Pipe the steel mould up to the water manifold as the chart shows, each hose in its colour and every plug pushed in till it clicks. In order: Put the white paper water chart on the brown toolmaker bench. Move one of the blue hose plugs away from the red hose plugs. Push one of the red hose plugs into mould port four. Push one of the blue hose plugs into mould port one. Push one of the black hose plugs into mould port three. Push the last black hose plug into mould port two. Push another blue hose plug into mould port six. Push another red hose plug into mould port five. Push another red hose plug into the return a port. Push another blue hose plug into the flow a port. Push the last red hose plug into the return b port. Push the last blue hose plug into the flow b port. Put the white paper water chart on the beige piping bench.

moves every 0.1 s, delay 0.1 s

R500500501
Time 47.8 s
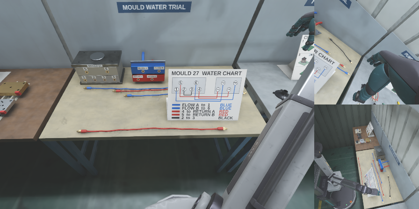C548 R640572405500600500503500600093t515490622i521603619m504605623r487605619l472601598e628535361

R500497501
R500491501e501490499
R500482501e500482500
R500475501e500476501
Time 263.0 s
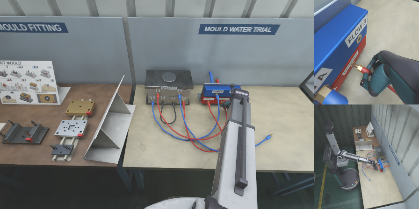C548 R611695418454581537588547505000t518536604i519561603m507533570r492529564l483531557e598639372

R500500504
R500500504
R500500505
hold
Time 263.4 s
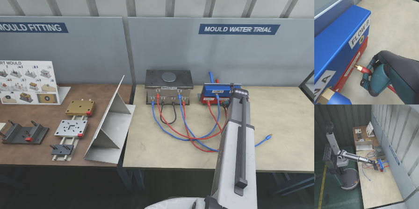C548 R611695419454581537588547505000t518536604i519561603m507533570r492529564l483531557e598639374

R500500502
Rt502523477i504479487
hold
hold
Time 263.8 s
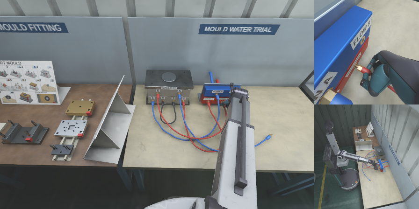C548 R611695420454581537588547505000t519536604i519562604m507533570r492529564l483531557e598639374

R500500503
R500500505
R500500507
R500500508
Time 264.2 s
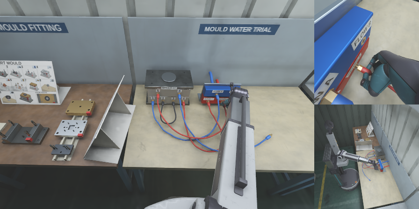C548 R611695421454581537588547505000t518537604i519562604m507533570r492529564l483531557e598639375

R500501509
R500500509
R499500510
R499501511
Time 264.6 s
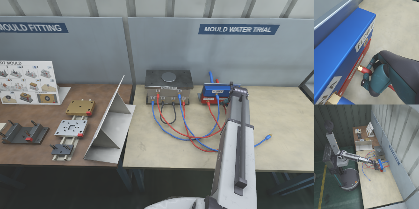C548 R611695423454581537588547505000t516537604i519562604m507533570r492529564l483531557e598639377

R499501512t504522482i505477482
R499501512
hold
R499500508
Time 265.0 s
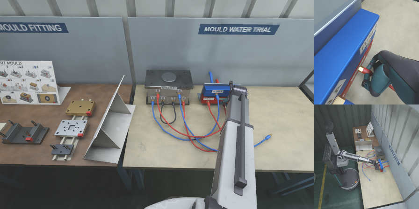C548 R611695424454581537588547505000t514536604i519561603m507533570r492529564l483531557e598639379

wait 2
R499500504
R499500501
R499500499
R498500497
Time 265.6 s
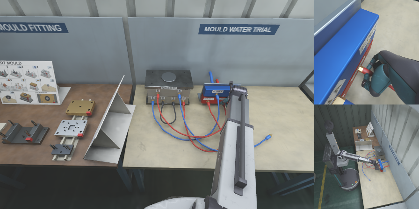C548 R611695424454581537588547505000t516536604i519561603m507533570r492529564l483531557e598639378

hold
R499500498500499500500
hold
hold
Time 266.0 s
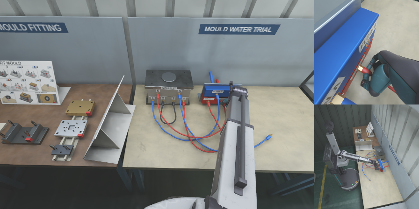C549 R614696419454581537588547506000t517536605i519561603m507533570r492529564l483531557e601640373

R500500500
hold
hold
hold
R500500500
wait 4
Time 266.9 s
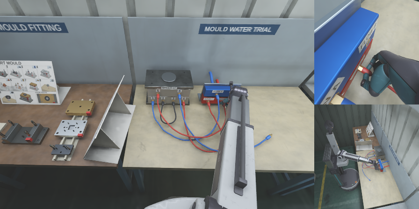C548 R611695423454581537588547506000t517536605i519561603m507533570r492529564l483531557e598639377

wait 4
Rt501515491i502487492
Rt500501499i500499499r500500499
Rt500499500i499500500r499500500
Rr499500500
Rt500499500i499500500r500500499
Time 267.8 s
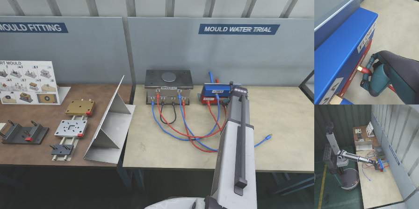C548 R611695423454581537588547506000t517535605i520563604m507533570r492529564l483531557e598639377

R500500501t500499499i499501499r501500500
Rt500495500i499504500
Rt499490500i498508501m500501508r500500504l500500506
Rt500491500i498509502m500501511r499502509l500500505
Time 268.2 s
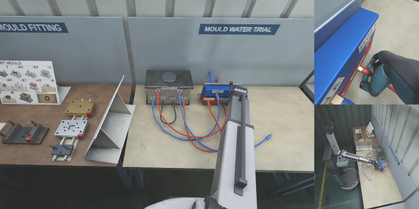C548 R611695423454581537588547506006t517529605i519567604m507533572r493529566l483530558e598639377

Rt500495499i498505501m500502511l500501509
Ri499501500m500503508r499501505l500501505
Ri500499500m500502506r499501505l499502507
R501498498m500501503
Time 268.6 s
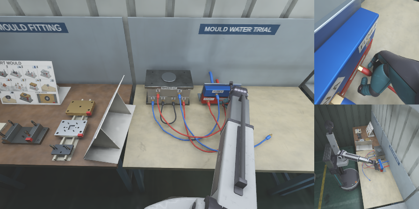C548 R611695423454581537588547506015t517524604i517572605m507535584r492530575l482531567e598639377

R504493493m500501502
R511486484500503498500
R520480474499509496500
R528479466498515495500l501500501
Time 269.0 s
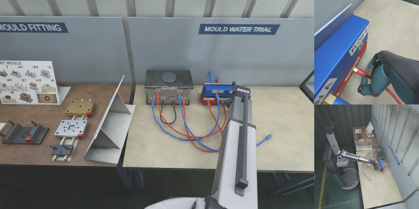C548 R616690417458582539589545501015t517524604i517571605m507536586r491531578l481532570e600634371

R534483462498520493500
R536488461497523491500
R536493461496525490500
R535498463495525490500
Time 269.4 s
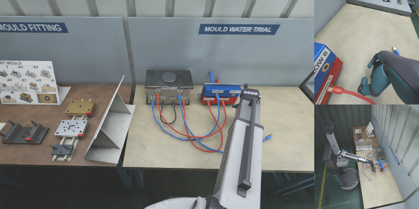C548 R631684401481587546589534471015t517524604i517571605m507536586r491531578l482532570e601630361

R536502465494526490500
R538505465494526490500
R538509465493526491500
R538512466492525491500
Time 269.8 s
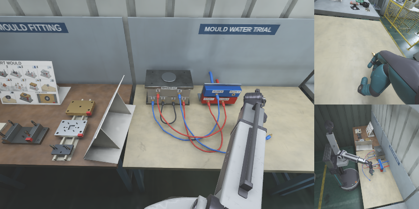C548 R647686385509591541577520439015t517524604i517571605m507536586r491531578l482532570e606633358

R537516468492524492500
R531519474493520494500
R522520482495515495500
R514518489496509497500
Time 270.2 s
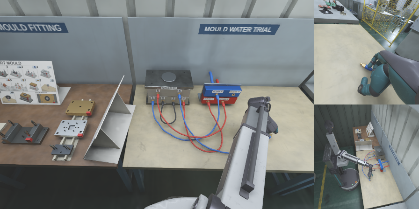C548 R660693373527592528558508419015t517524604i517571605m507536586r491531578l482532570e614641360

R507514495
R502510498499502499500
R500505500
hold
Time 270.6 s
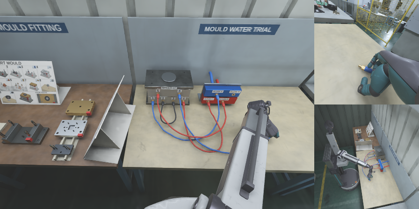C548 R662697372529592525554505416015t517524604i517571605m507536586r491531578l482532570e615646361

hold
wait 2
R502500495
R504501489
R505506485500499501500
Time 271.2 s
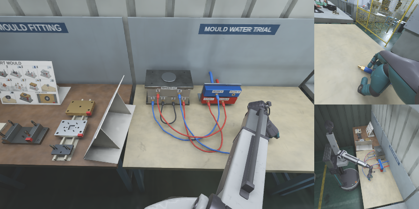C548 R663697369529592525554505416015t517524604i517571605m507536586r491531578l482532570e616646359

R505512486
R503516492
R501517498
R500513501
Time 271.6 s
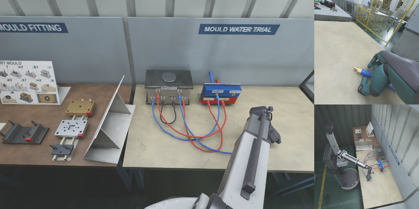C548 R664703366528593525555506417015t517524604i517571605m507536586r491531578l482532570e617650355

R500508501
R500503500
hold
hold
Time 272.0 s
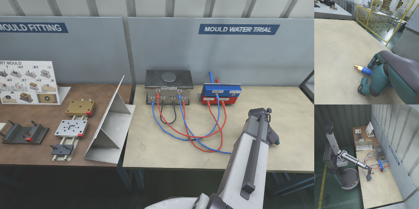C548 R665705366528593525555506417015t517524604i518571605m507536586r491531578l482532570e617652355

R499501501i499501501
Rt500502500i500499501
Ri500499500
R500501501t500507498i501493498m500499498r500499497l501500498
Rt501512496i502488495m500498496r500499496l501499496
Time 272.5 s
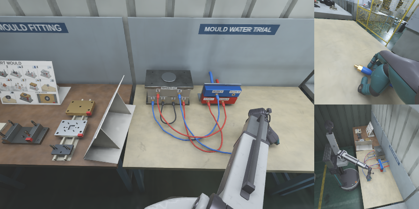C548 R664705366528593525555506417012t517526604i518570605m507536586r491531578l482532570e617652355

R500500501t501515495i502486494m500498496r500499496l502499496
Rt502519492i503483490m500498496r500499496l502499496
Rt503521489i504481488m500498496r500499496l501500496
Rt503521487m500499496r500499496l501499496
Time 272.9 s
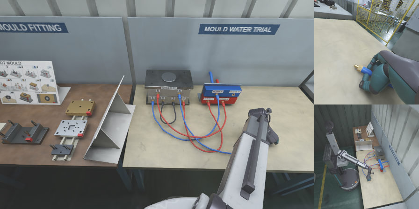C548 R664705366528593525555506417000t518534604i520561602m507534581r491530574l483531564e617652355

Rt502524483i503480487m500499496r500499496l501499496
Rt503525482i504480487m500499496r500499496l501500497
Rm500499496r500499496l500500498
R500500501t503524481m500499496r500499496l500501498
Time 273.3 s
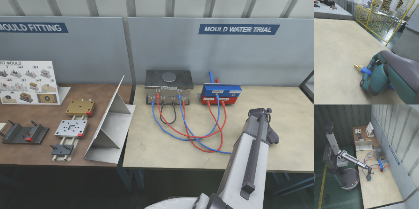C548 R664705366528593525555506417000t518535605i519560602m507532576r492528569l484530559e617652355

R500495502
R499488503501498501500i505479485m500500497r500500497l500501499
R494480509503494503500
R489476515505490505500
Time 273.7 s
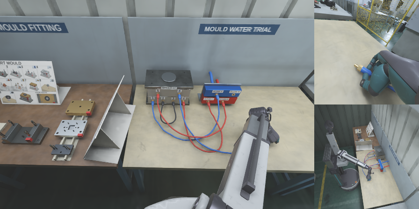C548 R664702366527593527557507418000t519535604i519560603m507532572r492528566l483531557e616647354

R485479520506488506500t502524480m500501498r500501497
R484485523507486507500
R483489523508485508500
R483490523508485509500
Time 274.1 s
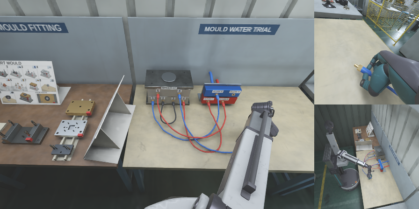C548 R657694375512592538569520430000t518535604i519560603m507533570r492529565l483531557e614639353

R482491523507486509500
R481493523506486509500
R481493522506485510500
R481492522506485510500
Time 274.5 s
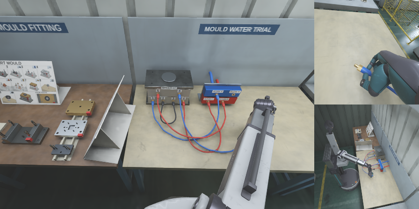C548 R649690385492588547578535448000t518536604i519561603m507533570r492529564l483531557e614634353

R480491522506485511500
R479491522505485511500
R479490522505485511500
R479490522505486511500
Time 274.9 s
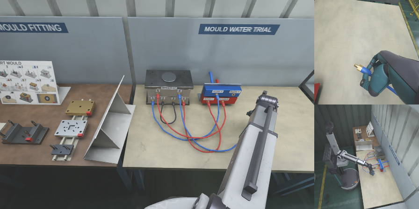C548 R640686394469581549581550468000t518536604i519561603m507533570r492529564l483531557e616630355

R478490523504486512500
R477490524503486512500
R479490524503487511500
R481491522502488510500
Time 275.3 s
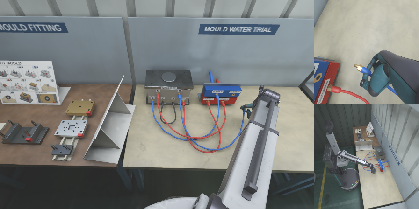C548 R630682403448572545576564487000t518536604i519561603m507533570r492529564l483531557e618627361

R485494520502491508500
R489497518501493506500
R494499514t502524479i505479486
R497500511500498502500
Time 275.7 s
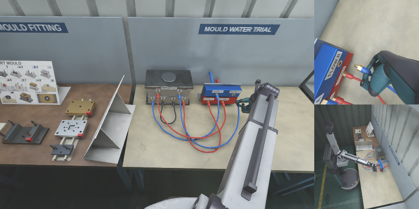C548 R623679410435565539570571497000t518536604i519561603m507533570r492529564l483531557e620626368

R499500506
hold
hold
hold
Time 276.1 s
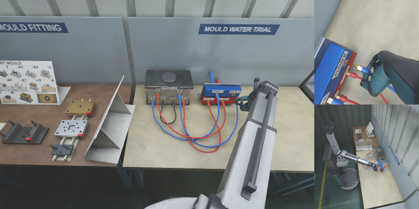C548 R623679412434565539569572498000t518536604i519561604m507533570r492529564l483531557e621626370

hold
R500498501501498500500
R500496503501495500500
R500495507501494500500
R500496510502495500500
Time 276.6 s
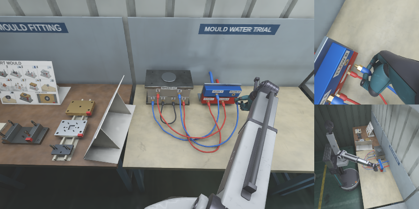C548 R623678413432564536570572502000t518536604i519561604m507533570r492529564l483531557e622625371

R500497511501496500500
R500499509
R500500506
hold
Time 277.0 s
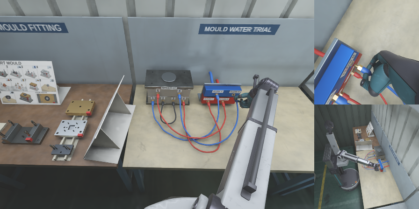C548 R623677417431564534569572506000t518536604i519561604m507533570r492529564l483531557e623625374

hold
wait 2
R500500502
R500500503
R500499504
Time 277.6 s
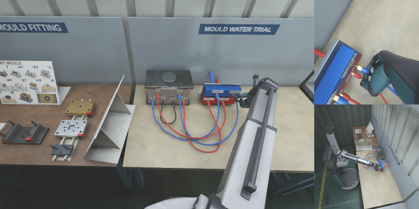C548 R623677417431564535569572506000t518536604i519561604m507533570r492529564l483531557e623625374

R500499504
R500500504
R500500505t502524478
hold
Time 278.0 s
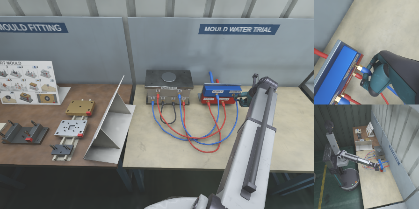C548 R623677419431564535569572506000t518536604i519561604m507533570r492529564l483531557e623625376

hold
hold
R500500503
R500500505
R500500507
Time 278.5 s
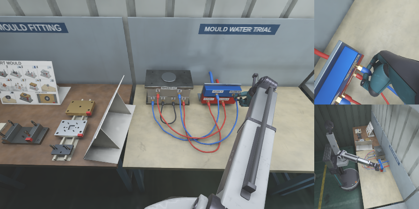C548 R623677420431564535569572505000t517536604i518561604m507533570r492529564l483531557e623625377

R500500507
R499500508
R500500508
R500500509
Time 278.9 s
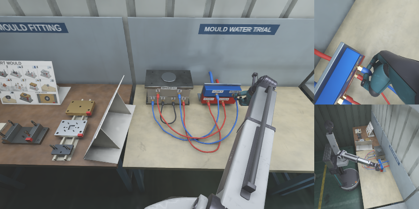C548 R623677421431564535569572505000t516536604i518561604m507533570r492529564l483531557e623625379

R499500510
R499501512
R499501512t506523482i505478483
R498500511
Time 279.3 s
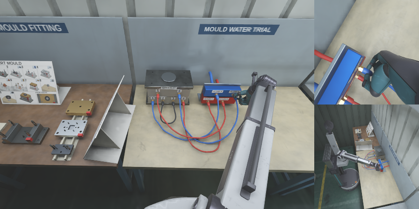C548 R624677423431564535569572505000t513537604i518561604m507533570r492529564l483531557e624625381

R498500510
R498500510500499500500
hold
hold
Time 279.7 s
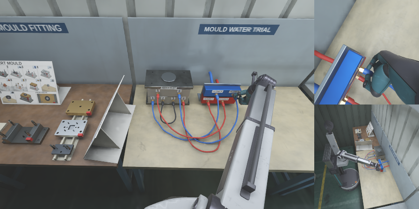C548 R624677424431564535569572505000t511537604i519561604m507533570r492529564l483531557e624625382

R497500510
R496501512
hold
hold
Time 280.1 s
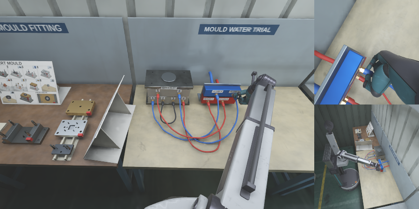C548 R624677425432564535569572505000t511537604i519561603m507533570r492529564l483531557e623625382

hold
R495500511
R495499512
R495500511
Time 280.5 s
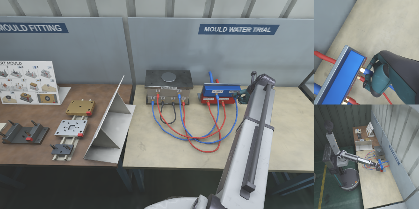C548 R623677426432564535569572504000t512536604i519561603m507533570r492529564l483531557e623625383

hold
hold
R497500506
R497500503
R498500500
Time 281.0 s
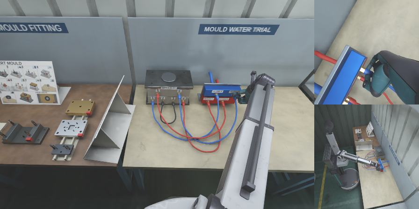C548 R623677425432564535569572504000t513536604i519561603m507533570r492529564l483531557e623625382

R499500498
R499500498
hold
hold
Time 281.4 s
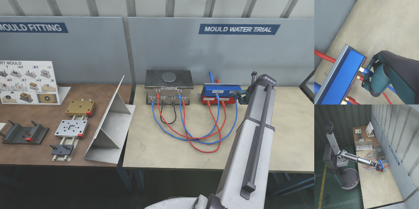C548 R623677423431564534569572505000t515536605i519561603m507533570r492529564l483531557e623625380

Rt504519487i503483489
Rt502507496i501494497r500500499
Rt500499500i500501500r500500501l501500500
Rr499500500l499500500
Rt500499500r500500499l499500500
R499500500t500499499i500501500r500500499l500500501
Rt500497499i500502500l501500500
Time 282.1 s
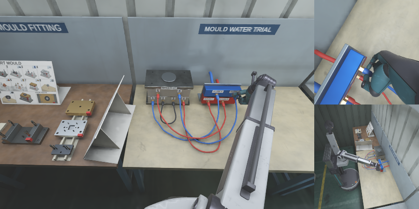C548 R623677423431564534569572506000t515534605i519563603m507533570r492529565l482531556e623625380

Rt501491499i499507501m500500505r500500503l501500504
Rt501490501i497511502m500501510l500500508
Rt502493501i498508501m500502511r500502509l500500506
Rt501498500i499502501m499503510l500501508
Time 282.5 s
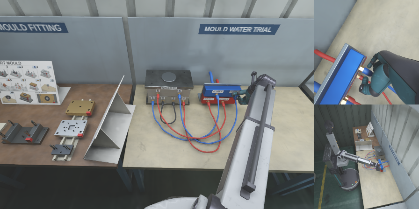C548 R623677423431564534569572506014t516524605i517573605m507534579r492529570l482531562e623625380

Rt501500499i500498500m499502507r500500505l500501505
R501499500m500502505r499501503
R506493496r499501503l500501502
R511486491m500501501l500501502
